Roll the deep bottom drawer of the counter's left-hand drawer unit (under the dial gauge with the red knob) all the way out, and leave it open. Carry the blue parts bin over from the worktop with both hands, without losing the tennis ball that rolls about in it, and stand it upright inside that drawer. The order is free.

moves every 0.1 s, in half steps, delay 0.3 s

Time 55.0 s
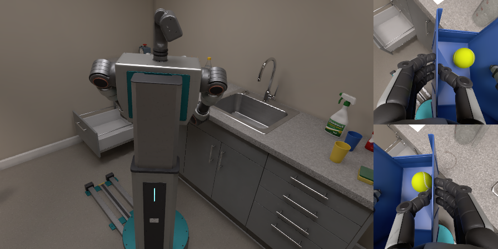C531 R490653647488578561599508509000t500490644i523505647m500505647r477504646e528675572 L453653646508579561600492497000t500507645i523492647m500492647r477492647e427675565

B548541512
B551542513
B553543513
B555544513
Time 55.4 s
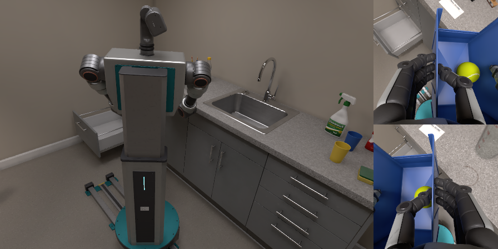C531 R467653667486578560599508513000t500490644i523505647m500505647r477504646e507675593 L430653665506579561600492501000t500507645i523492646m500492647r477492647e407675582

B557544513
B558544513
B558544513
B559543514
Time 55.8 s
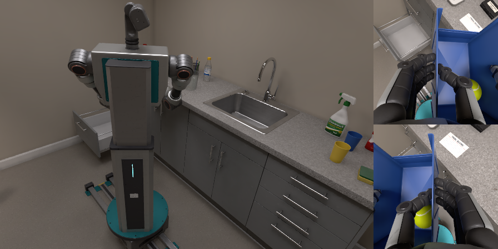C531 R440653690483578560598508517000t500490644i523505647m500505647r477504646e484675618 L403653686503579562600492505000t500507645i523492646m500492647r477492647e383675603

B559542514
B558541513
B557539513
B555537513
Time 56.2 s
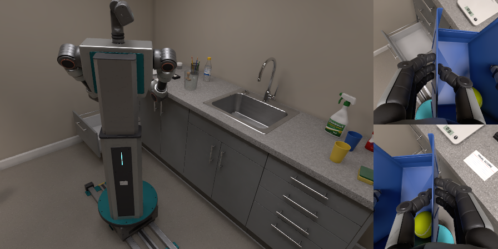C531 R412653714481578559597508521000t500490644i523505647m500505647r477504646e458675643 L375653708501579562599492509000t500507645i523492646m500492647r477492647e359675624

B554535512
B551533511
B548531510
B545527510
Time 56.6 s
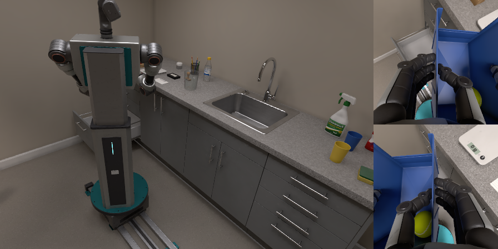C531 R386653735479578558597508525000t500490644i523505647m500505647r477504646e435675666 L349653728499579562599492513000t500507645i523492646m500492647r477492647e336675644

B542525509
B538523508
B534520507
B529517507
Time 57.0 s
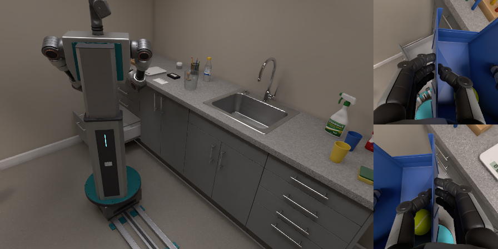C531 R365653753477578558596508527000t500490644i523505647m500505647r477504646e417675685 L329654744497579562598492516000t500507645i523492646m500492647r477492647e319675659

B524513505
B519510504
B512507503
hold
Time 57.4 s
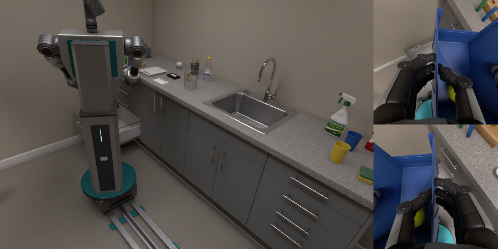C531 R352654764476578557595508529000t500490644i523505647m500505647r477504646e405675697 L316654755496579561598492518000t500507645i523492646m500492647r477492647e307675669

hold
hold
hold
hold
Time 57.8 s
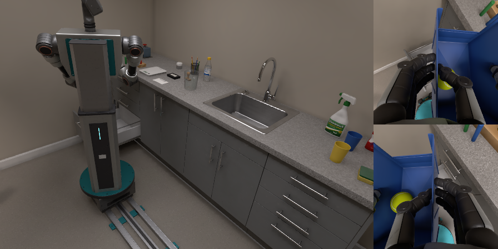C531 R349653766476578557595508530000t500490644i523505647m500505647r477504646e402675700 L313654757495579561598492518000t500507645i523492646m500492647r477492647e305675672

hold
hold
hold
hold
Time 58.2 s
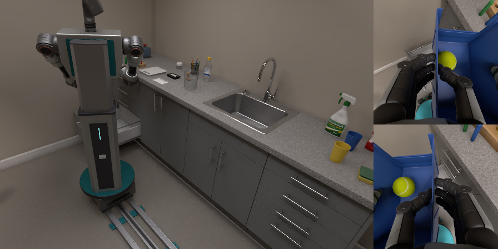C531 R349653766475578557595508530000t500490644i523505647m500505647r477504646e402675700 L313654757495579561598492518000t500507645i523492646m500492647r477492647e305675672

hold
hold
R500502500 L500502500
R500506498e500506500 L500506498e500506500
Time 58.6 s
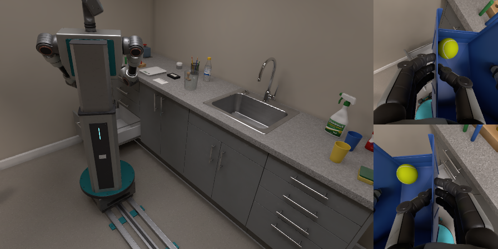C531 R349653766475578557595508530000t500490644i523505647m500505647r477504646e402675700 L313653757495579561598492518000t500507645i523492646m500492647r477492647e305675672

R500512498e498514500 L500512498e500514502
R500518500e498520502 L500518500e500520502
R500524500e500526502 L500524500e500526502
R500530500e500532502 L500530500e500532502
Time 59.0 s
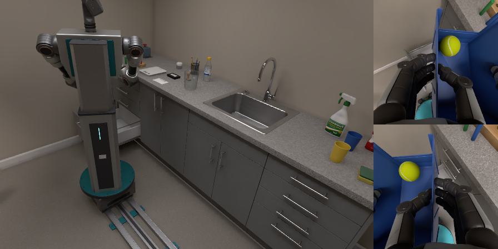C531 R349655766475578557595508530000t500490644i523505647m500505647r477504646e402677699 L313655757495579561598492518000t500507645i523492646m500492647r477493647e305677671

R500536498e500538500 L502536500e500538500
R502544498e502542498 L502542500e500542498
R500550498e503546494 L500550498e499546494
R500548500e501546496 L500550498e499546494
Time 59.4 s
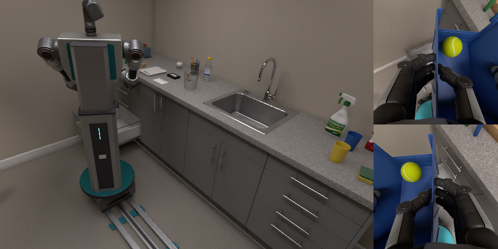C531 R349662766475578557595508530000t500490644i523505647m500505647r477504646e402684700 L313662757495579561598492518000t500507645i523492646m500492647r477492647e304684672

R500544500e500544498 L500544500e500544498
R500540500e500542500 L500540500e502542502
R500542498e500542500 L500542498e502542500
R500542498e500542500 L500542498e500542500
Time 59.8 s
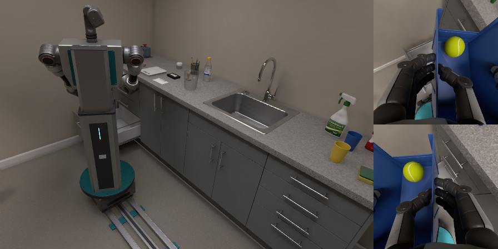C531 R349673766475578557595508530000t500490644i523505647m500505647r477504646e403694699 L313673757495579561598492518000t500507645i523492646m500492647r477493647e304694671

R500540500e500542500 L500542500e500542500
R500538500e498540502 L500538500e500540502
R500540498e500540502 L500540498e500540502
R500538498e500540502 L502538498e500540502
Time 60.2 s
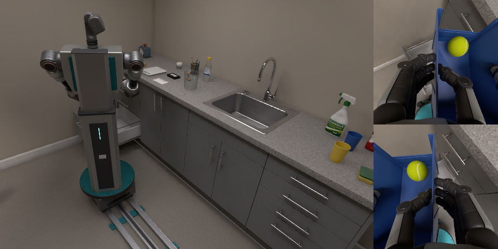C531 R349682766475578557595508530000t500490644i523505647m500505647r477504646e403703698 L313682757495579561598492518000t500507645i523492646m500492647r477493647e304703670

R500540500e500540500 L502540500e500540500
R500540500e500540500 L500540500e500540500
R500538498e498540500 L500538500e500540502
R500536498e498540502 L500536498e500540502
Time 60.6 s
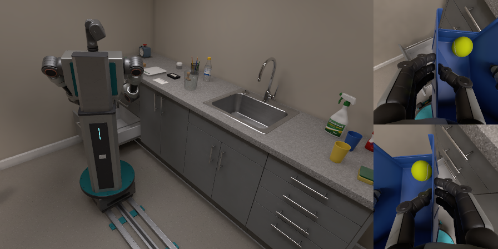C531 R349691766475578557595508530000t500490644i523505647m500505647r477504646e403712699 L313691757495579561598492518000t500507645i523492646m500492647r477493647e304712671

R500540500e500542500 L500540498e500542500
R500540500e500542500 L500542500e500542500
R500538498e498540500 L500540500e500540502
R500540498t500522487r500489495e500542500 L500540500e500540500
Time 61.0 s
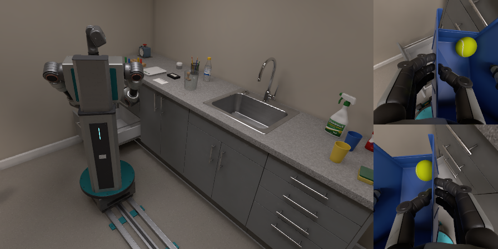C531 R349700766475578557595508530000t500490644i523505647m500505647r477504646e403721699 L313700757495579561598492518000t500507645i523492646m500492647r477493647e304721671

R500540500e500542500 L502540500e502540500
R500538500e500540500 L502538500e500540502
R500540498e500540500 L500540498e500540500
R500540498e500540500 L500540498e500540500
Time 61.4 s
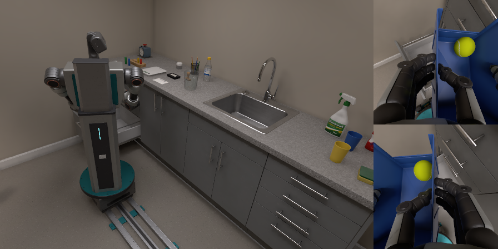C531 R349709766475578557595508530000t500490644i523505647m500505647r477504646e403730699 L313709757495579561598492518000t500507645i523492646m500492647r477493647e304730671

R500540500e500540500 L500540500e500540500
R500538500e500540502 L500538500e500538502
R500538498e500540500 L500538500e500540502
R500538498e500540500 L500538500e500540502
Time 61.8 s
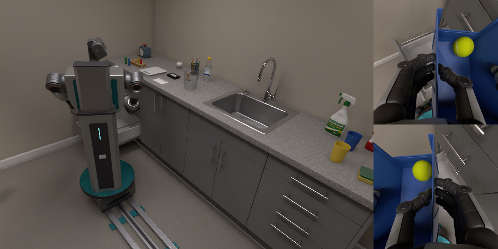C531 R349718766475578557595508530000t500490644i523505647m500505647r477504646e403739699 L313718757495579561598492518000t500507645i523492646m500492647r477493647e304739670

R500538500e498540500 L502538498e500540502
R500540500e500542500 L502540498e502542500
R500540498e500542500 L500540500e502542500
R500542498e500542500 L500542500e500542500
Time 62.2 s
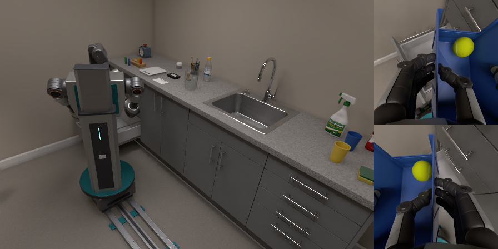C531 R349727766475578557595508530000t500490644i523505647m500505647r477504646e403748699 L313727757495579561598492518000t500507645i523492646m500492647r477493647e304748671

R500542500e500542500 L500542500e500542500
R500542500e500542500 L500542500e500542500
R500540500e500542500 L500540500e500542500
R500536498e498540502 L500536498e500540502
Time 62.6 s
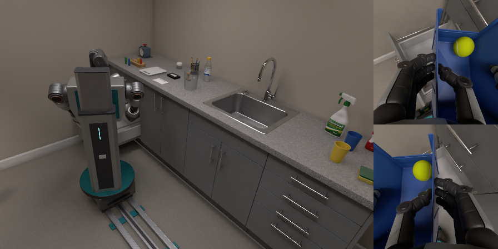C531 R349736766475578557595508530000t500490644i523505647m500505647r477504646e403757699 L313736757495579561598492518000t500507645i523492646m500492647r477493647e304757671

R500530498e497536504 L500532498e501536506
R500524500e495532507 L502526500e501532508
R502518500e497524504 L502518500e501522506
R502512498e500514500 L500510500e500512502
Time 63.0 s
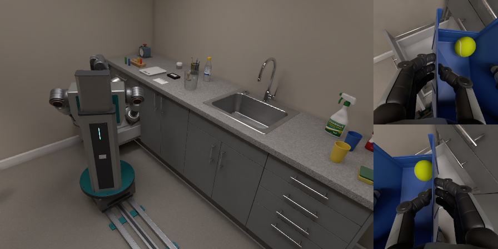C531 R349745766475578557595508530000t500490644i523505647m500505647r477504646e402766699 L313745757495579561598492518000t500507645i523492646m500492647r477493647e304766671

R500504498
hold
hold
hold
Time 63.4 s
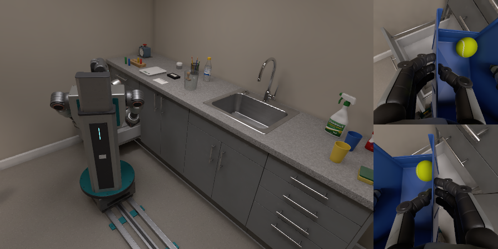C531 R349747766475578557595508530000t500490644i523505647m500505647r477504646e402769700 L313747757495579561598492518000t500507645i523492646m500492647r477493647e305769672

R499506504 L500506504
R498514512500498500500 L497514510500498500500
R493526525500496500500 L495526521
R490538535500494500500 L492538529500496500500
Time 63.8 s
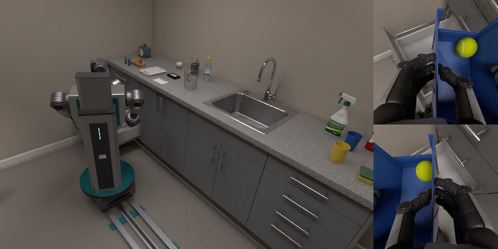C531 R349748766475578557595508530000t500490644i523505647m500505647r477504646e402769699 L313748757495579561598492518000t500507645i523492646m500492647r477493647e304769672

R486552548500494502500 L489554542500494500500
R483564561500492502500e523502505 L486564552500492500500e485506494
R480574567502490500500e524500511 L485574556502492500500e483506496
R478580569502490500500e517498510 L483580559502492500500e487504496
